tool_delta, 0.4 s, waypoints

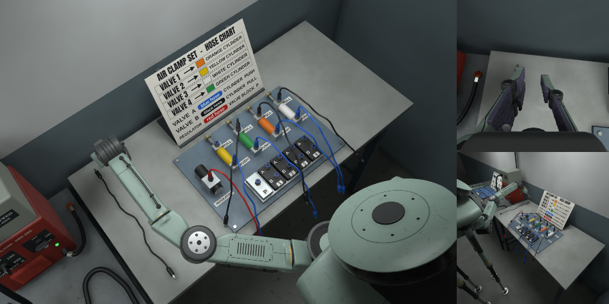R -478 1240 699, -38 83 41, 71 -3 70, 26. Base. Camera 2236, -4 87 49, 100 5 0

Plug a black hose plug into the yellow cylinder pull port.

R489456576516509526500 B500500500
